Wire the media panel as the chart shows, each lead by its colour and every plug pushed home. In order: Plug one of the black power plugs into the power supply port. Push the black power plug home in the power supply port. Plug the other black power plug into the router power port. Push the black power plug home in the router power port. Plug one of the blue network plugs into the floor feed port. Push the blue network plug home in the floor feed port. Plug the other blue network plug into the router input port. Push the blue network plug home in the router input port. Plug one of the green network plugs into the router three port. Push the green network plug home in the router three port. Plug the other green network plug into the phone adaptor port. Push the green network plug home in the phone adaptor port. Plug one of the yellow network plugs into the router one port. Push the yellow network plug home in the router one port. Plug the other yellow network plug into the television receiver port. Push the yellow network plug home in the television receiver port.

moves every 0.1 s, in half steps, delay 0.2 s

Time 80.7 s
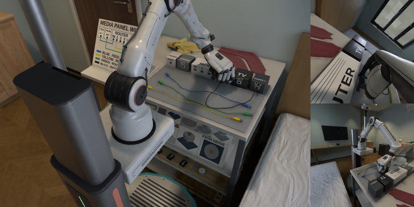C540 R574688510504600496576494435000t524551654i526580657m509564590r486561580l469560573e501558464

R501500499
hold
hold
R500500500
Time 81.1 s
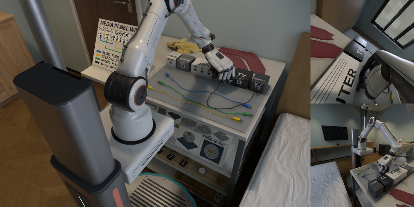C540 R575688511504600496576494435000t524551654i526580657m509564590r486561580l469560573e502559464

hold
R500500500
R501498501
hold
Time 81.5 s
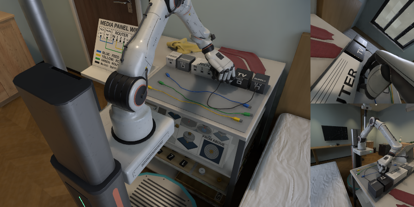C540 R575688511504600496576494435000t524551654i526580657m509564590r486561580l469560573e502559464

R501498501
hold
hold
hold
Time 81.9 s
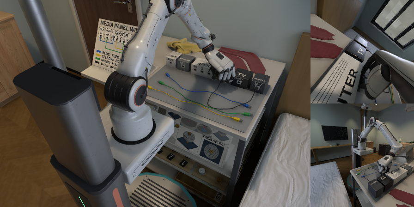C540 R575688511504600496576494435000t524551654i526580657m509564590r486561580l469560573e502560464

hold
hold
R501496501
R504496504
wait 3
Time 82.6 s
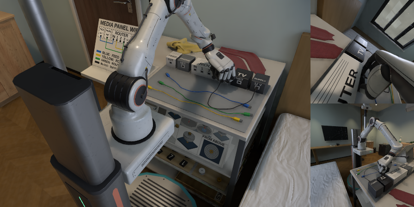C540 R576688512504600496576494435000t523551654i526581657m509564590r486561580l469560573e502560465

R499498499
R497498494
R497498494
hold
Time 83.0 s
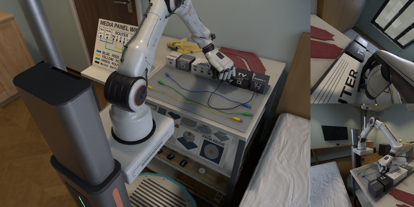C540 R575688511504600496576494435000t524551654i526580657m509564590r486561580l469560573e502560464

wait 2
R497498497
R496498496
hold
R498498496
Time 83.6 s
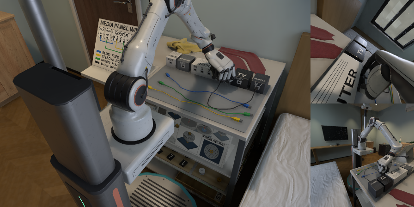C540 R575688511504600496576494435000t524551654i526580657m509564590r486561580l469560573e502559464

hold
hold
R500498500
R501498501
R503498503
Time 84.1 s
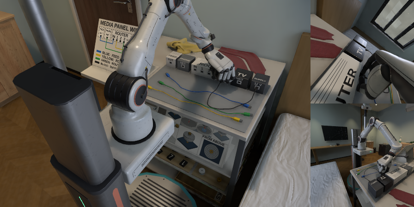C540 R575688511504600496576494435000t524551654i526580657m509564590r486561580l469560573e501559464

R504498504
R503498503
R503500503
hold
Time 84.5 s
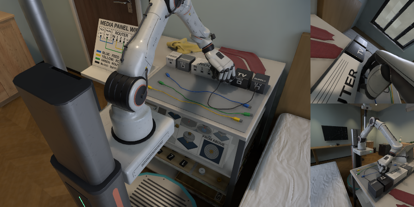C540 R575688511504600496576494435000t524551654i526580657m509564590r486561580l469560573e502560464

hold
hold
Rt502512495i503487493
Rt502515493i503484491
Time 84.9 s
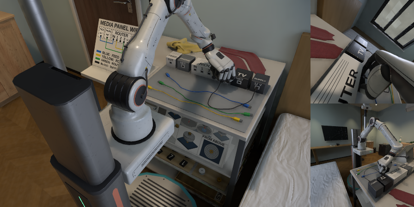C540 R576688512504600496576494435000t523551654i526581657m509564590r486561580l469560573e502560465

R502496504t503516493
R502496507i503483491
Rl501500499
R503500503
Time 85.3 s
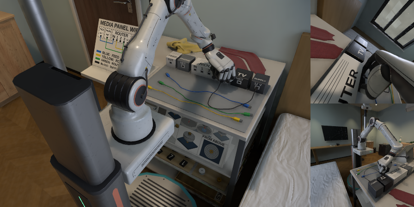C540 R576688512504600496576494435000t522551654i526581657m509564590r486561580l469560573e502560465

R504498504
hold
hold
R503498503
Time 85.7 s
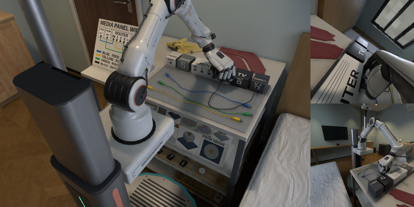C540 R576688513504600496576494435000t522551654i526580657m509564590r486561580l469560572e502561465

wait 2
R503498506500496500500
R503496506500494500500
R504496504
hold
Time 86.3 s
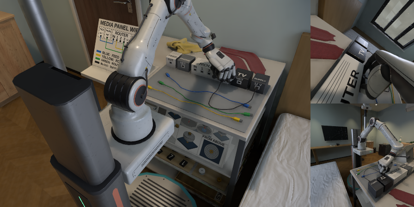C540 R576688513504600496577494436000t522551654i526581657m509564590r486561580l469560572e502560465

hold
R501498501t504512495i503487493
R500498500t501504499i501495498
Rt500499500i500501500
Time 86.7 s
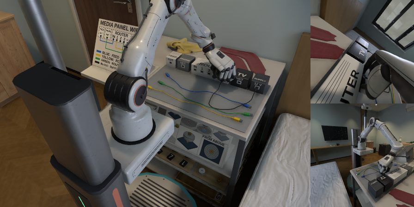C540 R576688513504600496577494437000t522551654i526580657m509564590r486561580l469560572e502560465

R500498500
R497500497504498498500t500498500i499502500
R495500493507496495500t500498500i499502500
R494500489511496491500t500495500i499506499m500499502r500499502l500499502
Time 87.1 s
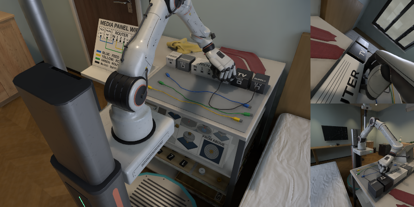C540 R576688513505600497578495437002t521549654i525582658m509564590r486561580l469560572e502559464

R491500489515496489500t502495500m500499508r500500505
R492498488518494486500t503498500i500503499m500499508r500499506l501497507
R492500488519494485500m500500509r500495506l501498504
R491502486518494486500m499500508r500496506l501498507
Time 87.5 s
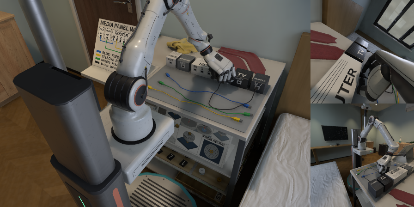C540 R575688511514599510580495440009t523545654i525588656m509562597r486560585l469557577e499554461

R491502489516494488500m499500503r500499507l501499506
R492500490514496491500m500500503l501499505
R494500492510498495500i500499500m500500502r500500503
R498500496504498498500m500500503r500500501l500500501
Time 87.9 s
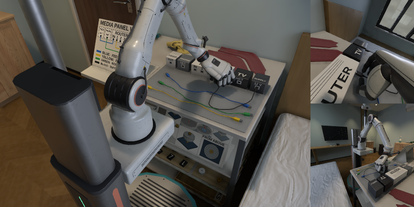C540 R574688510521596521582495443008t524545654i525588656m509562603r486557593l470555584e497550457

hold
hold
hold
R496496496t500503500i500497500
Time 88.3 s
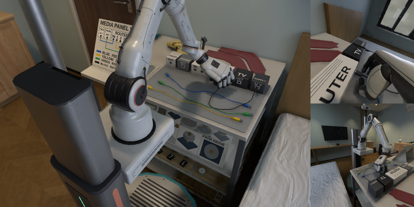C540 R574689510521595523582495443008t524545654i525588657m509562605r486557594l470555584e497549457

Rt500505500i500495500
R498498496i500495500
Rt500503500i500495500
Rt500502500i500495500
Rt500503500i501495500
